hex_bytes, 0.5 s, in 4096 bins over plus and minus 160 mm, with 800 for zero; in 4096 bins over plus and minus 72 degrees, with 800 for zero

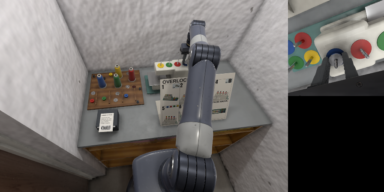R 276 611 720, -1 100 0, -100 -1 -6, 28. Base. Head -7 54. Camera 818, 0 81 59, 100 0 0

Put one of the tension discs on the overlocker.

80D80287C800800800FF9800800800800800
